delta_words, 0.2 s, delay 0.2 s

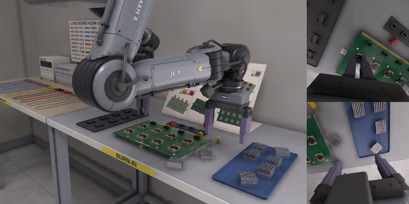R 203 280 703, 0 100 0, 74 0 -68, 94. L -38 326 1042, 0 100 0, 93 0 -36, 16. Base. Camera 403, 0 26 96, 100 -1 0

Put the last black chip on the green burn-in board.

R tipaway 0 L right 39 down 2 near 50 cw 17 close 4
